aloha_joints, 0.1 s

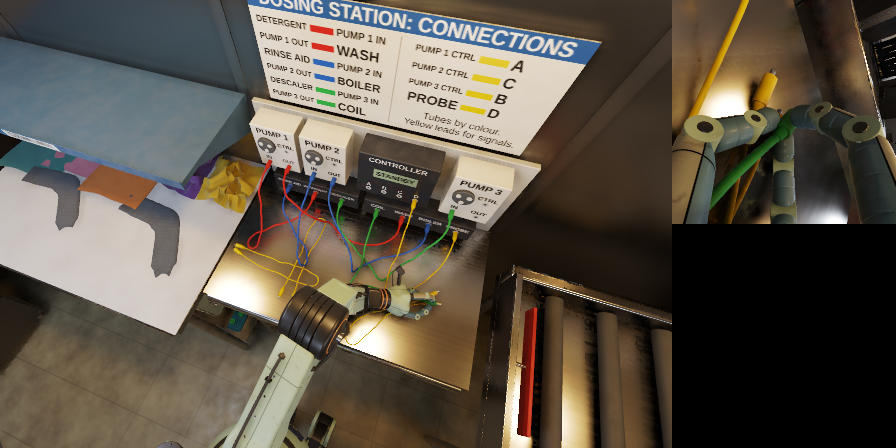R joints 9 45 107 65 -57 39, 543 -289 921, 39 -84 -37, -69 -54 49, 11, tips 0 -13 145, 13 7 145, -12 6 145. Torso joints 280. Base. Camera 199 -141 1909, 44 20 -88, 38 -93 -2
[0.161, 0.780, 1.870, 1.141, -0.990, 0.676, 0.08, 0.000, -0.013, 0.145, 0.013, 0.007, 0.145, -0.012, 0.006, 0.145, 0.280, 0.000, 0.000, 0.000]

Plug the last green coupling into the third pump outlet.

[0.163, 0.768, 1.875, 1.138, -0.994, 0.677, 0.00, 0.000, -0.010, 0.143, 0.007, 0.004, 0.143, -0.006, 0.003, 0.142, 0.280, 0.000, 0.000, 0.000]
